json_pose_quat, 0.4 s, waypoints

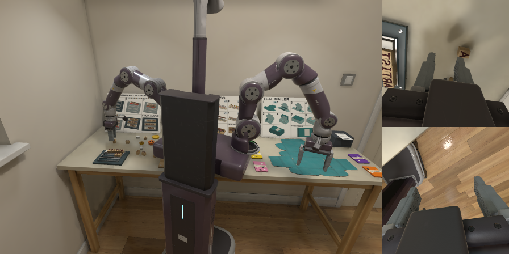R 141 -476 147, 0 1 -100, 0 -100 -1, 94. L 54 657 63, -3 5 -100, 90 43 0, 35. Base. Camera -788 -321 674, 82 40 -41, 44 -90 1
{"right": {"position": [0.141, -0.476, 0.147], "rotation": [0.003, -1.000, -0.001, -0.002], "gripper": 0.094}, "left": {"position": [0.054, 0.657, 0.063], "rotation": [0.026, -0.535, -0.844, -0.014], "gripper": 0.035}, "base": [0.000, 0.000, 0.000]}

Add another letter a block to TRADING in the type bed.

{"right": {"rotation": [0.002, -1.000, -0.001, -0.002]}, "left": {"position": [0.080, 0.688, 0.050], "rotation": [0.000, -0.530, -0.848, 0.001]}}
